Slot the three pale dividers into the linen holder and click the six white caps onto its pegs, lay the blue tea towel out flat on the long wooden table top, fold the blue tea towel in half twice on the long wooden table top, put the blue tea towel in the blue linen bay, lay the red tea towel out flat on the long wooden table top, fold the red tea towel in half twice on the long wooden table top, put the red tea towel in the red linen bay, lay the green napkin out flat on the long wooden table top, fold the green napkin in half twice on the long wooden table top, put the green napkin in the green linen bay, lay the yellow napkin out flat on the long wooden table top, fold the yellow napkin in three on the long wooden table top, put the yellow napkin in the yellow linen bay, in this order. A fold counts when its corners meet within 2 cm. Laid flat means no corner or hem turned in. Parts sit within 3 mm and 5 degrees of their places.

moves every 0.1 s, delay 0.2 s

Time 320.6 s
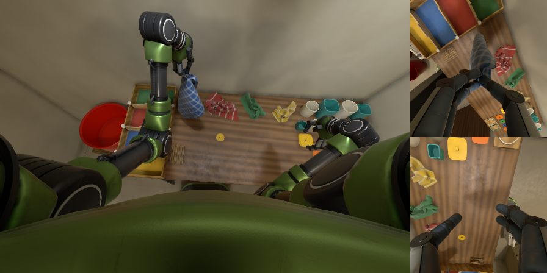C569 R618673316500600499511499401059t500461646i512538647m488538647e558653250 L481633372500600500563499578000t500508646i512494647m488496648e457638299 E500569

hold
B499496499
B496488498
B493478497
B489469496
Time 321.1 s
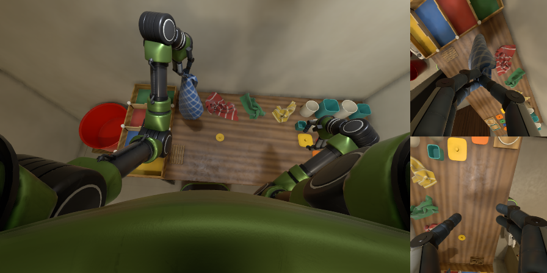C569 R618672316500600499511499401059t500461646i512538647m488538647e559653250 L482633372501600500563499578000t500508646i512494647m488496648e458638298 E500569

B486460495
B483452493
B481446492
B479442492
B479440492
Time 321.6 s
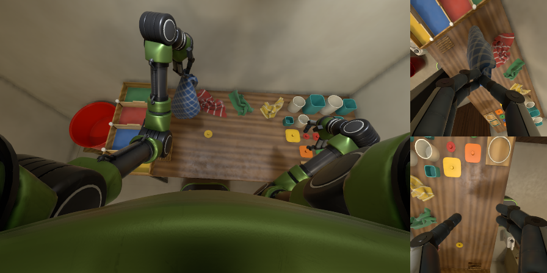C569 R621673312500600499510499400059t500461646i512538647m488538647e558654247 L485633369501600500563499577000t500508646i512494647m488496648e457639296 E500569

B479438491
B478438491
B479440491
B480445492
B483450493
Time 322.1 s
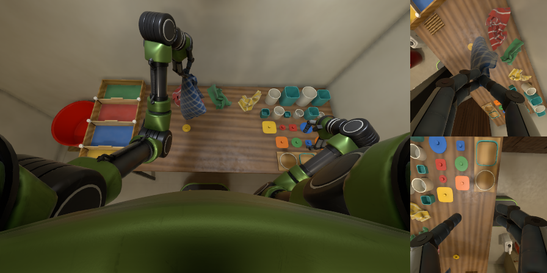C569 R617674313500600499510499400059t500461646i512538647m488538647e554654248 L481634370500600500564500577000t500508646i512494647m488496648e453639298 E500569

B485456494
B488464495
B490474496
B494484497
B498493499
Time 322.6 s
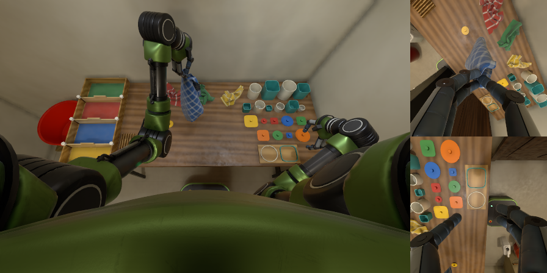C569 R619674308500600499510499400059t500461646i512538647m488538647e557654243 L483634365500600500563500577000t500508646i512494647m488496648e456639293 E500569

hold
hold
hold
hold
hold
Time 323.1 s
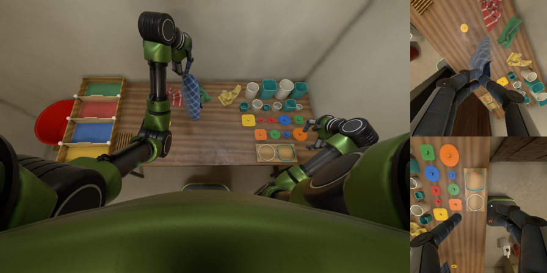C569 R620670315500600499511499401059t500461646i512538647m488538647e561650249 L483630372501600500563499578000t500508646i512495647m488496648e459635298 E500569

hold
hold
hold
hold
hold
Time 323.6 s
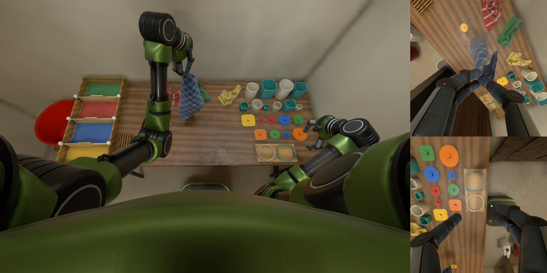C569 R620670315500600499511499401059t500461646i512538647m488538647e560651249 L483630371500600500563500578000t500508646i512495647m488496648e459635298 E500569

hold
hold
hold
hold
hold
